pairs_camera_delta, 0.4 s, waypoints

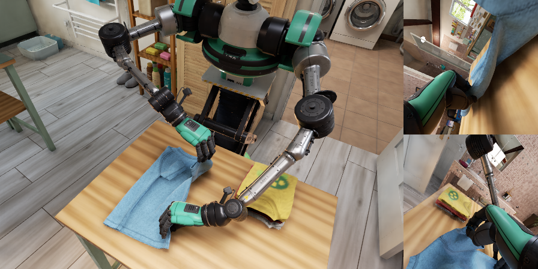R 11 62 804, 18 80 58, 84 19 -52, 0, tips 16 45 121, 20 58 125, 5 55 124, -13 52 122, -28 53 109. L -100 275 730, -54 74 40, 82 57 6, 0, tips 16 -40 125, 23 -52 126, 4 -49 126, -13 -48 122, -28 -49 109. Base. Camera 745, 6 -71 -70

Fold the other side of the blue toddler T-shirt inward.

R: position x=-15 y=-4 z=+6 rotation rx=-0.6 ry=-1.2 rz=-3.0 thumb thumb_x=+1 thumb_y=+15 thumb_z=-7 index index_x=+0 index_y=-14 index_z=-5 middle middle_x=+0 middle_y=-5 middle_z=-2 ring ring_x=+0 ring_y=+0 ring_z=+0 little little_x=+0 little_y=+0 little_z=+0 | L: position x=-10 y=-1 z=-4 rotation rx=-8.0 ry=+7.5 rz=-6.5 thumb thumb_x=+2 thumb_y=-29 thumb_z=-13 index index_x=-4 index_y=+17 index_z=-7 middle middle_x=+1 middle_y=+8 middle_z=-4 ring ring_x=+0 ring_y=+0 ring_z=+0 little little_x=+0 little_y=+0 little_z=+0 | base forward=+0 left=+0 turn_left=+0.0
